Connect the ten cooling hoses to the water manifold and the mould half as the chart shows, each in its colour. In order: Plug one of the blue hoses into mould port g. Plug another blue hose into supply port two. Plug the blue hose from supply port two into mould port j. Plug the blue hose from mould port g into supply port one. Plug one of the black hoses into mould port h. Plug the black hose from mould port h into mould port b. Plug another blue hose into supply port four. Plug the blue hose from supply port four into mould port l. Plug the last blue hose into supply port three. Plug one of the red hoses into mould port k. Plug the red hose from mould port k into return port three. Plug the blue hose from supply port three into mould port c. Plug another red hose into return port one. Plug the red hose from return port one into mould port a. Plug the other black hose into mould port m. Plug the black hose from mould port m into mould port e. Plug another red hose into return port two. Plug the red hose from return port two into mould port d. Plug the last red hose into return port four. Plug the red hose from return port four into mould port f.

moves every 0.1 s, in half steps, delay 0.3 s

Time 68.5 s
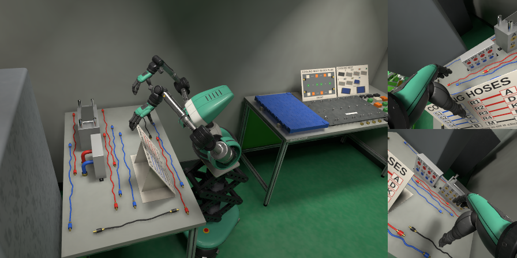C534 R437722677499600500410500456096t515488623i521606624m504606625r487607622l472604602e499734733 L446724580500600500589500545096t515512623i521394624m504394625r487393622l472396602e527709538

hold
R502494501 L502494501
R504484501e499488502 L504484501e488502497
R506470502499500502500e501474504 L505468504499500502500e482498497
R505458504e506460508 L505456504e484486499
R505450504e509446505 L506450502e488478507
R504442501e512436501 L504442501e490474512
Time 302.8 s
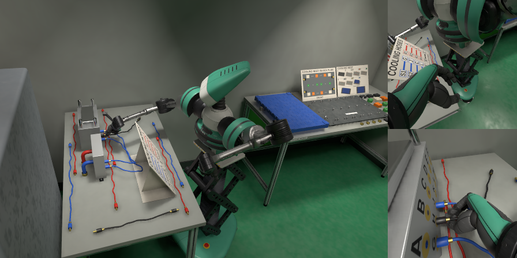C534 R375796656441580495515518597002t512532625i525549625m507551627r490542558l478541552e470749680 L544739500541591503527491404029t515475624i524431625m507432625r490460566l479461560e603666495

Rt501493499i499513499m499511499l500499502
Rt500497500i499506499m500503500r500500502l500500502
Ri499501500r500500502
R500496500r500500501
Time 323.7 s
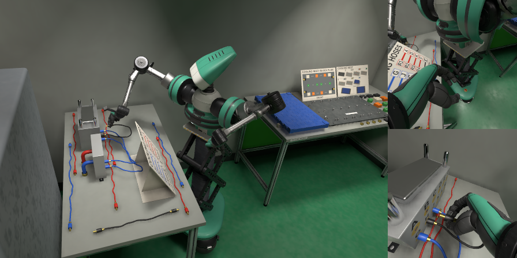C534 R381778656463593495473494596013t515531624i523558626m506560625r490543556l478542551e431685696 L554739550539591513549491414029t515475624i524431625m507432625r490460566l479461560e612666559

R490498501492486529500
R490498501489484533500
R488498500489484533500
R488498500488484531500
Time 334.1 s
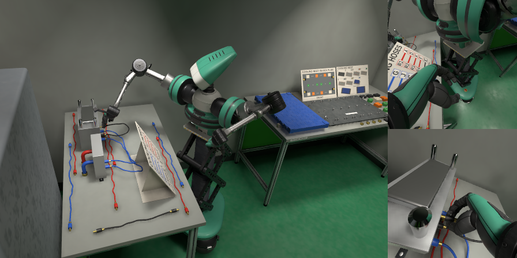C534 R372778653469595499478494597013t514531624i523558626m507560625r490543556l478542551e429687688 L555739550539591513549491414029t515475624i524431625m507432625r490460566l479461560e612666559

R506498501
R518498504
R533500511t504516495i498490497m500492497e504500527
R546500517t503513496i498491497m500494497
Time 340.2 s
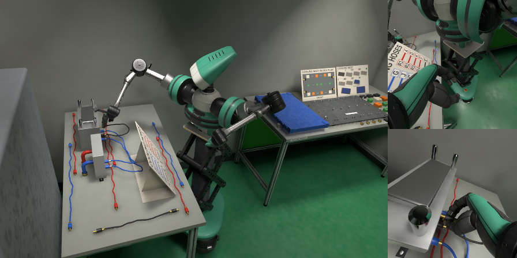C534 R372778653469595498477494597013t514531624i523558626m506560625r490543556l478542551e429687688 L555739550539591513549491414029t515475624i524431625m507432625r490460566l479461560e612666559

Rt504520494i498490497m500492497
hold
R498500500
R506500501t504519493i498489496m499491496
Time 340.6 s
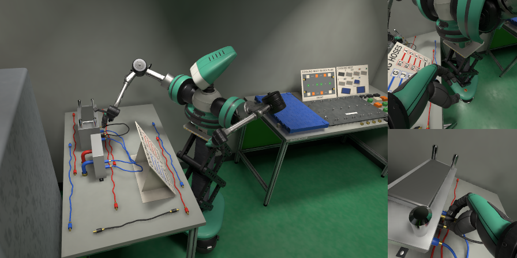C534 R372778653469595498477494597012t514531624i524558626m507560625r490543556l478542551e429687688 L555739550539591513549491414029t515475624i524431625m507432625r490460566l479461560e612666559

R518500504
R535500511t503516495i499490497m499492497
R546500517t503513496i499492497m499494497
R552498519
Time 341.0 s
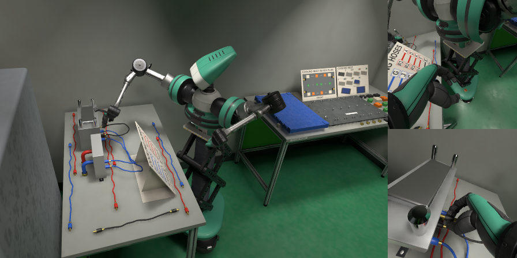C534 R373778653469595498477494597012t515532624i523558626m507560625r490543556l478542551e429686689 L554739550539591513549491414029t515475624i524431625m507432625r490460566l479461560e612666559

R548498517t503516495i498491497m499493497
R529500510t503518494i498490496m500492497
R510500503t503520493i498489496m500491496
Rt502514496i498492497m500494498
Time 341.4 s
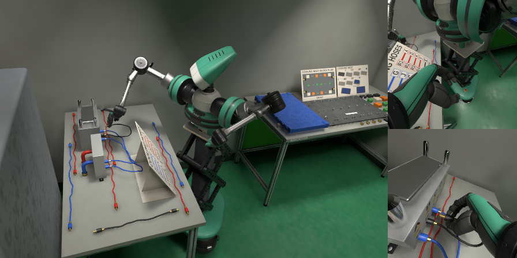C534 R384778657468595498476495597013t515531624i524558626m506560625r490543556l478542551e431685695 L555739550539591513549491414029t515475624i524431625m507432625r490460566l479461560e612666559

hold
R496498499
R482498496m499494497
R467498489500502498500
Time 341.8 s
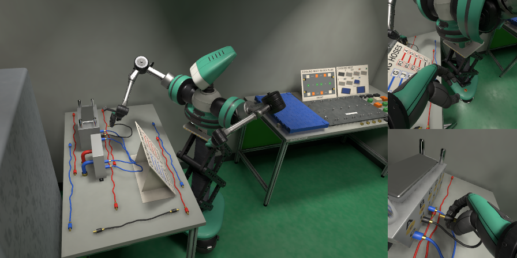C534 R384778657469595498477494597013t515531624i523558626m507560626r490543556l478542551e431685696 L554739550539591513549491414029t515475624i524431625m507432625r490460566l479461560e612666559

R454500485
R452500483500502500500
R460498486
R473498490t502516495i499491497m500494497
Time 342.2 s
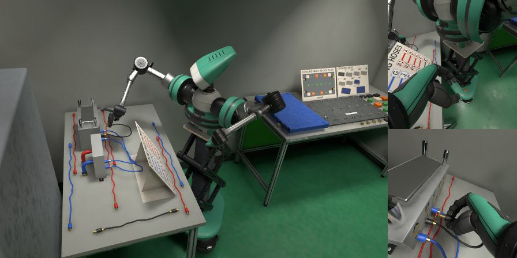C534 R379778656470595499478494597013t515531624i523558626m506560625r490543556l478542551e430685692 L555739550539591513549491414029t515475624i524431625m507432625r490460566l479461560e612666559

R482498496500500500500t502514496i499492498m500494498
R490498499
R494498497
Rt504516495i498491497m499493497
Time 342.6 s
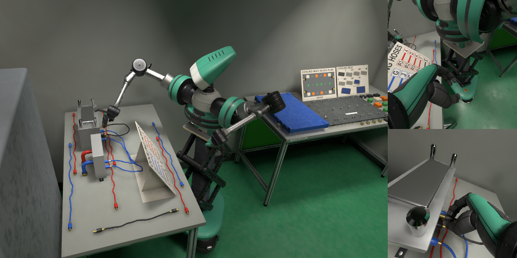C534 R372778653470595499478494597013t515531624i524558626m507560625r490543556l478542551e429686688 L554739550539591513549491414029t515475624i524431625m507432625r490460566l479461560e612666559

Rt504518494i498490496m499492496
Rt504520494i498489496m499491496
R498500500t504520493
R508500503i499490496
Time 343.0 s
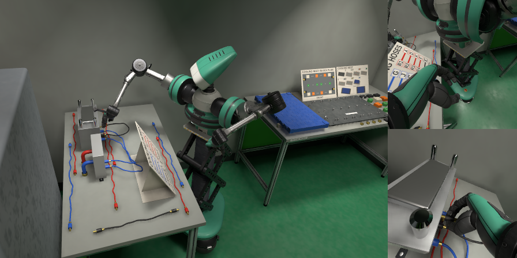C534 R372778653470595499478494597013t514531624i523558626m506560625r490543556l478542551e429687688 L555739550539591513549491414029t515475624i524431625m507432625r490460566l479461560e612666559

R519500507
R537500513t503517495i499491497m500493497
R548498517t503513496i498492497m500494497
R556498518e509498536
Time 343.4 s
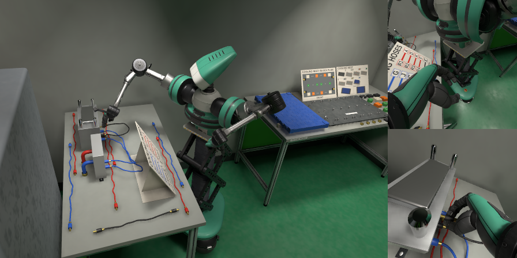C534 R374778654469595499478494597012t515532624i524558626m506560625r490543556l478542551e429686689 L554739550539591513549491414029t515475624i524431625m507432625r490460566l479461560e612666559

R550498517t503516495i498491497m499493497
R531500510t503518494i498490496
R510500503t503519493i498489496m499492496
Rt502514496i499492497m500494498
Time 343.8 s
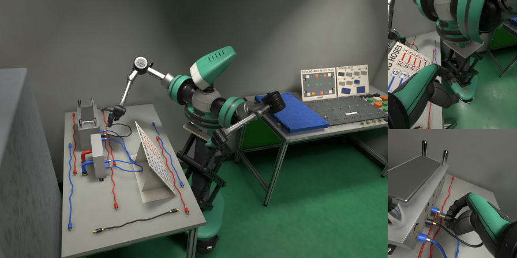C534 R384777657469595499478494597013t516531624i523558626m507560625r490543556l478542551e431685696 L555739550539591513549491414029t515475624i524431625m507432625r490460566l479461560e612666559

hold
hold
R488500496
R473502490
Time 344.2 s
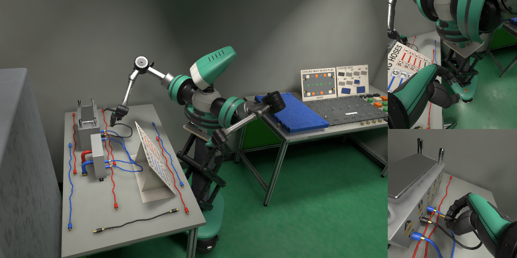C534 R385778658469595499478494597013t516531624i524559626m507560625r490543556l478542551e431685696 L554739550539591513549491414029t515475624i524431625m507432625r490460566l479461560e612666559

R458504484500498500500
R448506481
R452504481
R465500487t502516495i498491497m499493497
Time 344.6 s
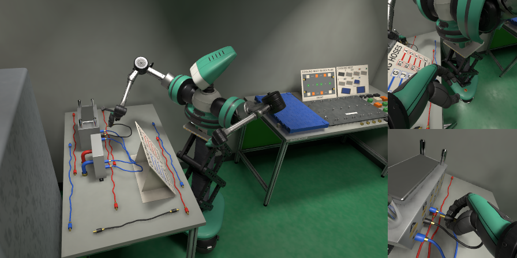C534 R379778656470595499477494597013t516531624i524558626m507560626r490543556l478542551e430686693 L554739550539591513549491414029t515475624i524431625m507432625r490460566l479461560e612666559

R479498493t502517495
R486498496t502514496i499492498m500494498
Rm500494497
R494498497t503515495i499491497m500493497
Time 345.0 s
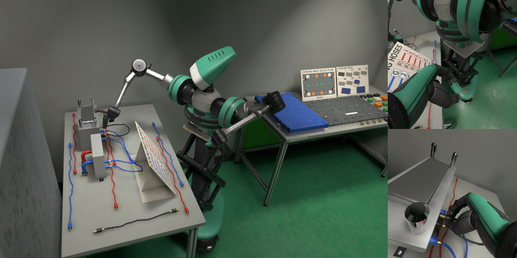C534 R372779653470595499477494597013t515532624i523558626m506560626r490543556l478542551e428687688 L554739550539591513549491414029t515475624i524431625m507432625r490460566l479461560e612666559

R494500497t503517494i498490496m499492496
Rt503519494i498489496m499491496
Rt504519494
R504500501
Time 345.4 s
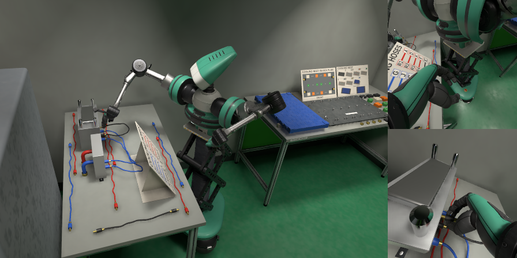C534 R372778653470595499477494597012t514532624i524558626m507560625r490543556l478542551e428687688 L555739550539591513549491414029t515475624i524431625m507432625r490460566l479461560e612666559

R514500504
R529502510t504518494i497490496
R542500514t503513496i498493497m500494497
R552498517
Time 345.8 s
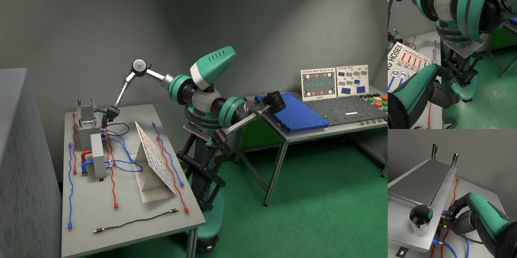C534 R373779653469595499477494597012t515532624i524557626m506560625r490543556l478542551e429687689 L554739550539591513549491414029t515475624i524431625m507432625r490460566l479461560e612666559

R552498517t502514496
R539500513500500500500t502515495i498491497m499493497
R517500506t502517495i498490497
Rt503518494m499492497
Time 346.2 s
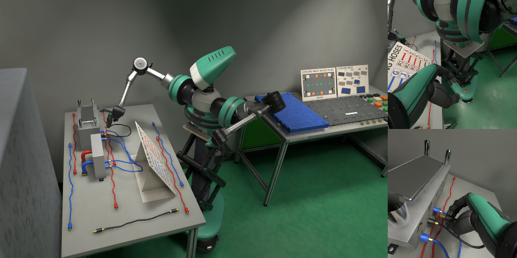C534 R382779656469595498477494597012t516532624i524558626m507560625r490543556l478542551e430685694 L554739550539591513549491414029t515475624i524431625m507432625r490460566l479461560e612666559

hold
Rm500491496
R498498500500498502500t502518494
R494496499497494510500
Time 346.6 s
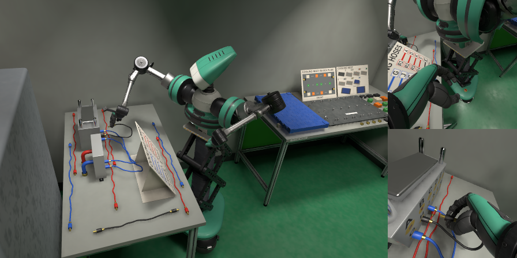C534 R385779657469595498477494597012t516532624i524558626m506560625r490543556l478542551e431685695 L554739550539591513549491414029t515475624i524431625m507432625r490460566l479461560e612666559

R490496499494492517500e504502517
R484496500492488525500e503504519
R482496500492486531500
R480494497489486533500
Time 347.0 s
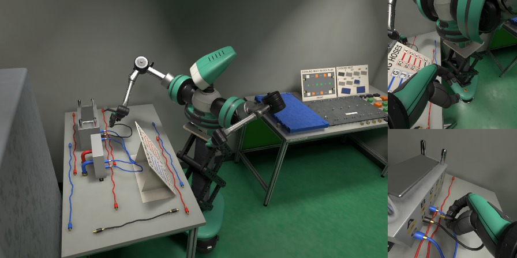C534 R383778657463593495474495596012t515532624i524558626m507560625r490543556l478542551e431685697 L554739550539591513549491414029t515475624i524431625m507432625r490460566l479461560e612666559

R480494497488486531500t502519494i498489496
R480496499488486531500
R480496499488486529500
R478498495489488521500t502514496i498492497m499493497
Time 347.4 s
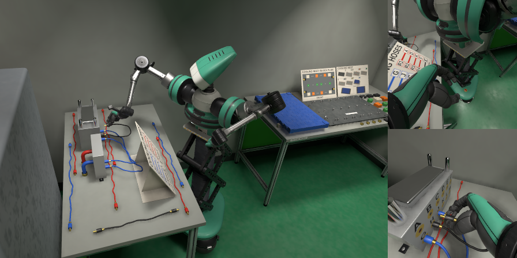C534 R378777656445582485466495594012t515532624i524558626m507560625r490543556l478542551e432686700 L554739550539591513549491414029t515475624i524431625m507432625r490460566l479461560e612666559

R479496493492492513500t502513496m500494497
R482498496497498508500
R490500499i498493497
hold
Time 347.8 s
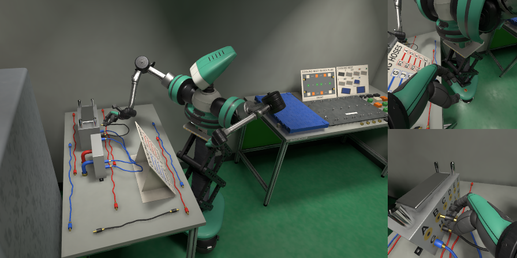C534 R373776655435571474459495591012t515531624i524557626m506560625r490543556l478542551e432687701 L554739550539591513549491414029t515475624i524431625m507432625r490460566l479461560e612666559

Rt504516495i498492497m499493497
Rt504518494m499492497
Rt504516495m499493497
R500498500t504518494i499491497m499492496
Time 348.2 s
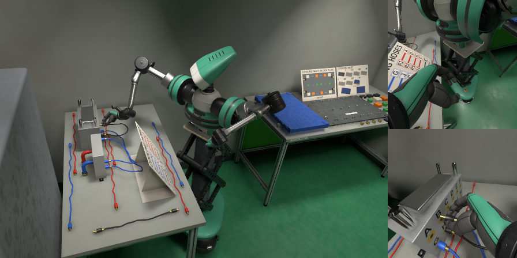C534 R372776655434570474459495591012t514531624i523557625m507560625r490543556l478542551e432687701 L555739550539591513549491414029t515475624i524431625m507432625r490460566l479461560e612666559

R508498501t504519494i499490497m499491496
R516500504503502496500t504517494i499491497
R522502505506506487500t503513496i498493498m500494498
R523502505509510479500i498493497
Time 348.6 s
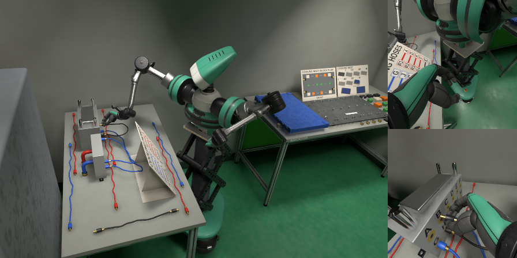C534 R373775655434570474459495591012t515532624i524557626m506560625r490543556l478542551e432687701 L554739550539591513549491414029t515475624i524431625m507432625r490460566l479461560e612666559

R522502503512514473500t503514496i498492497m500493497
R520504503512514471500
R518504500512514471500t502516495i498491497
R518504502510514471500
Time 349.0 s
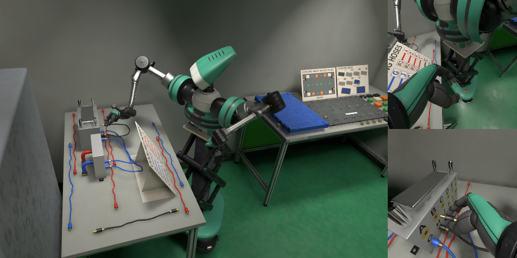C534 R378776656442579482465495593012t516532624i523558626m507560625r490543556l478542551e432686700 L554739550539591513549491414029t515475624i524431625m507432625r490460566l479461560e612666559

R518504502510514471500
R518504502508512473500t503517495m499492497
R514502500505510478500
R508500501504506484500
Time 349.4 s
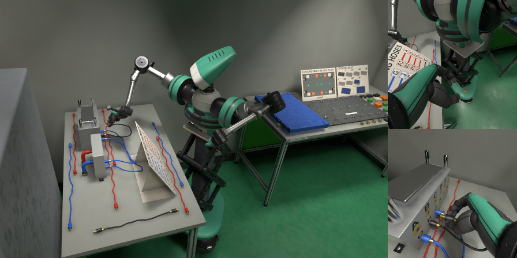C534 R382778657458591494473494596012t515532624i523558626m507560625r490543556l478542551e431686698 L554739550539591513549491414029t515475624i524431625m507432625r490460566l479461560e612666559

R504500501
hold
hold
hold
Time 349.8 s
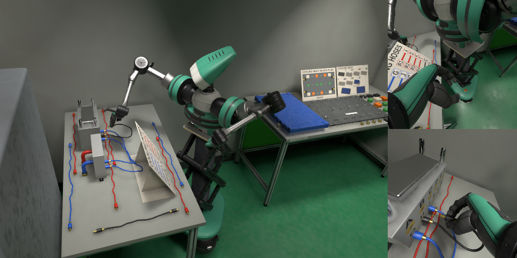C534 R385778657469595498477494597012t516532624i523558626m506560626r490543556l478542551e431686696 L554739550539591513549491414029t515475624i524431625m507432625r490460566l479461560e612666559

R485498494497498504500t501517494m500492496
R467496487497496508500
R456496484496496512500
R454496483496496512500
R461498487
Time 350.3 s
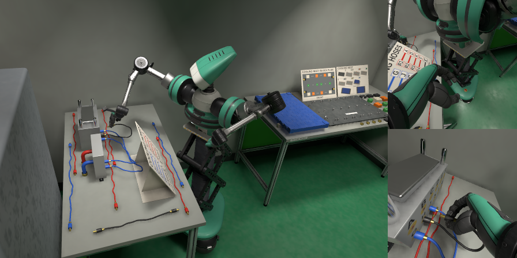C534 R382778656467594497475495597012t515532624i523558626m507560625r490543556l478542551e430686695 L554739550539591513549491414029t515475624i524431625m507432625r490460566l479461560e612666559

R471498490t501515495i499491497m499493497
R481500493t501513496i499492497m499494497
R488500496500500502500
hold
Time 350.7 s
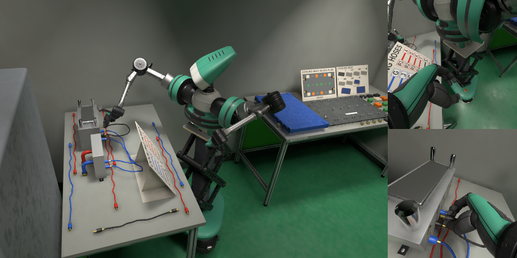C534 R373778653462592495474495596012t515532624i523558626m507560625r490543556l478542551e429686691 L554739550539591513549491414029t515475624i524431625m507432625r490460566l479461560e612666559

Rt503515495m500492496
Rt504517494i499492497m500491496
Rt504519494i499491497
R500498498
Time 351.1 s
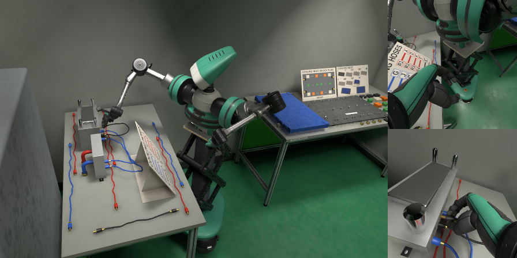C534 R372778653462592495474495596012t514532624i523557626m506560625r490543556l478542551e429687690 L555739550539591513549491414029t515475624i524431625m507432625r490460566l479461560e612666559

R510498501i498491497
R523500507
R540500516t502513496i498493497m499493497
R550500519
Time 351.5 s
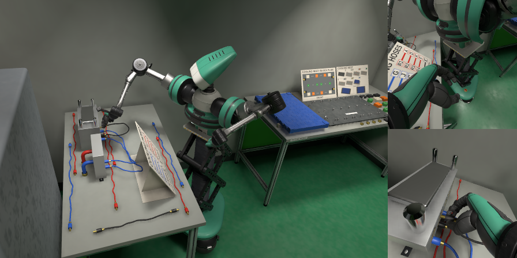C534 R373778653461592495474495596012t515532624i524557626m507560625r490543556l478542551e429686691 L554739550539591513549491414029t515475624i524431625m507432625r490460566l479461560e612666559

R537498513t503514495
Rt503516495i498492498m499492497
Rt503517494i498491497
hold
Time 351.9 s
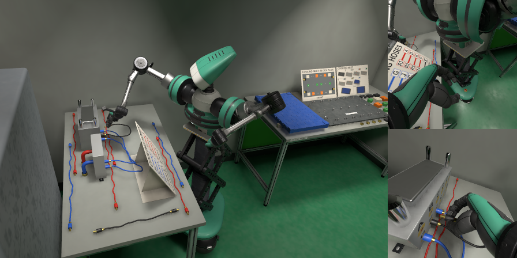C534 R381778656461592494474495596012t515532624i524558625m507560625r490543556l478542551e431685696 L554739550539591513549491414029t515475624i524431625m507432625r490460566l479461560e612666559

hold
R500500500
R501502504
R505508523500504498500
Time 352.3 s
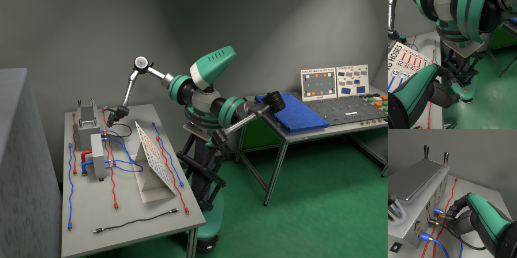C534 R381778656461592495474495596012t515532624i523558626m506560625r490543556l478542551e431685696 L554739550539591513549491414029t515475624i524431625m507432625r490460566l479461560e612666559

R508514546500506498500
R509522566501510496500
R511528578503512496500
R513528585503514496500m500491496
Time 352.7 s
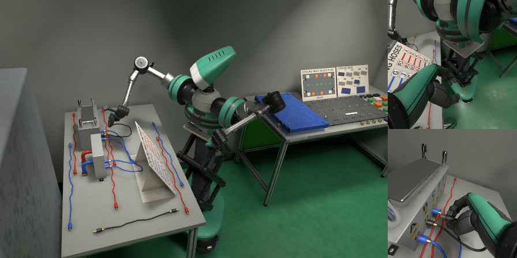C534 R382779660462592496476495597012t515532624i523558626m506560625r490543556l478542551e431686699 L554739549539591513549491414029t515475624i524431625m507432625r490460566l479461560e612666559

R512528587503514496500t502518494i499490496
R512528585503514496500
R511530580503512496500
R509538568503510496500
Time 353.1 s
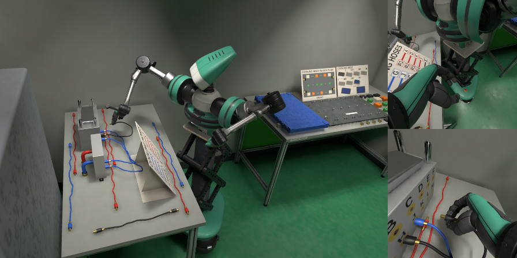C534 R384785677464593500485495599012t515532624i524558626m507560625r490543556l478542551e435688708 L554739550539591513549491414029t515475624i524431625m507432625r490460566l479461560e612666559

R507546551503508496500
R506548531502506498500
R502548514
R501546504
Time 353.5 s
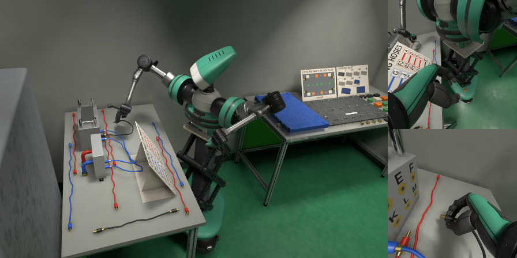C534 R386794691467594503492494599011t515532624i524557625m507560625r490543556l478542551e436689710 L555739550539591513549491414029t515475624i524431625m507432625r490460566l479461560e612666559

R502544500
R500534498
R500524500
R500512500
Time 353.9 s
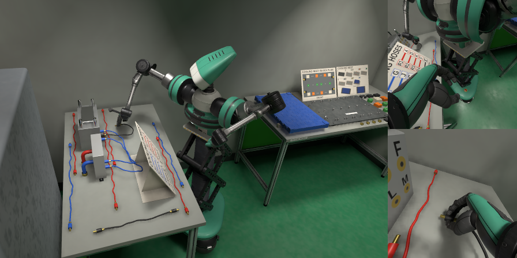C534 R387803693467594504493493600011t515532624i524557625m507560625r490543556l478542551e434698713 L554739550539591513549491414029t515475624i524431625m507432625r490460566l479461560e612666559

hold
hold
hold
Rt501513496i498493498m499493497
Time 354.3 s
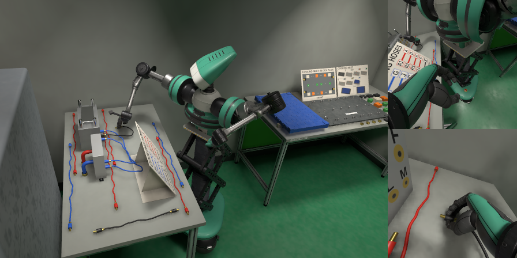C534 R386806693467594505493493600011t515532624i524557625m507560625r490543556l478542551e433702714 L555739550539591513549491414029t515475624i524431625m507432625r490460566l479461560e612666559

Rt500504499i499498499m500498499
Rt500499500i500501500m500501500
Rt500499500i500501500m500501500
Rt500498500i500502500m500502500
Rt500498500i500502500m500502500
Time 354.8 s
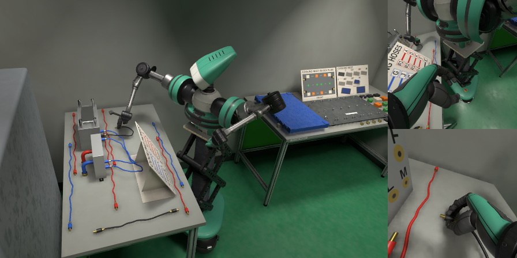C534 R387806693467594505493493600014t515531624i524558625m507561626r490543556l478542551e433702714 L555739550539591513549491414029t515475624i524431625m507432625r490460566l479461560e612666559

Rt500494500i500508500m500507500r500499502l500499501
Rt500493500i500512500m500507500r500498504l501498503
Rt500496500i500508500r500497505l501497504
Ri499503500r500499506l501499505
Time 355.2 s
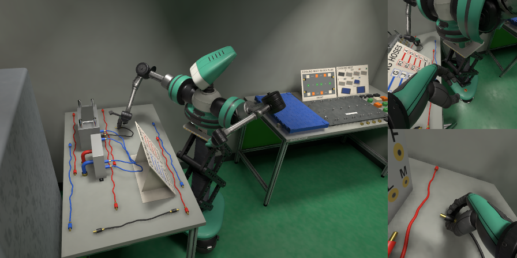C534 R386807693467594504493493600020t515528624i524562626m507564626r490543556l478542551e433702714 L554739550539591513549491414029t515475624i524431625m507432625r490460566l479461560e612666559

R500500500
R500506500r500501503l500500502
R500510500r500500502l500500502
Rr500500502
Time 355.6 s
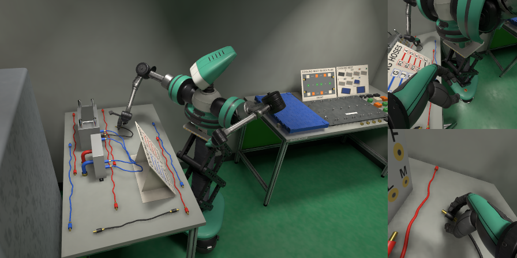C534 R386807693467594504493493600031t515523624i524570626m507570626r490541563l479539557e433702714 L554739550539591513549491414029t515475624i524431625m507432625r490460566l479461560e612666559

R500506502l500500502
Rm499500500r500499501
Rt499499501r500499501
hold
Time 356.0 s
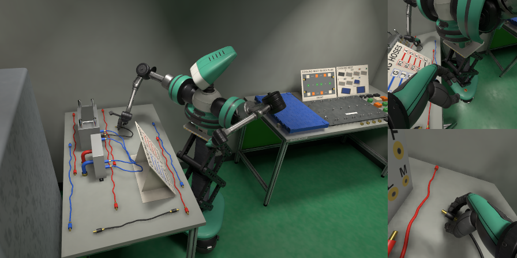C534 R387807693467594504493493600030t515524624i523570626m507570626r490541565l478539559e434704714 L555739550539591513549491414029t515475624i524431625m507432625r490460566l479461560e612666559

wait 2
Rt499498501
R499506504500504498500
R499506504500514498500
R499506506502522500500t499497500e502532512
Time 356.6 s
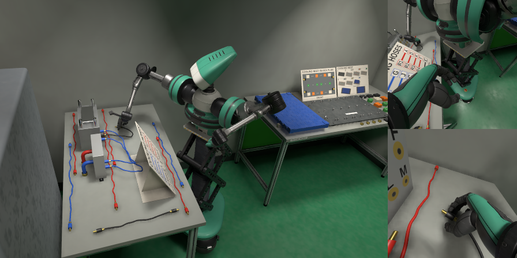C534 R387807693467594504493493600030t515525624i523570626m506570626r490540566l478539560e434703714 L555739550539591513549491414029t515475624i524431625m507432625r490460566l479461560e612666559

R499506508502526500500
R499504508502522500500
hold
R499504506502504500500t502499500
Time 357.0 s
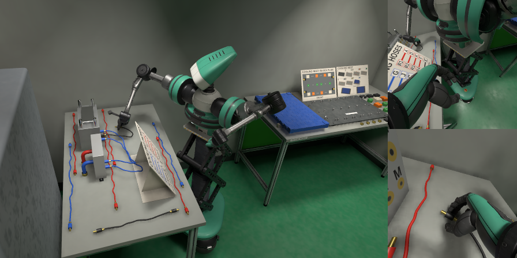C534 R387807694468594508506494600031t514523625i523570626m506570626r490540566l478539560e434708716 L555739550539591513549491414029t515475624i524431625m507432625r490460566l479461560e612666559

hold
hold
Rt501505500i500495500m500495500
Ri500494500
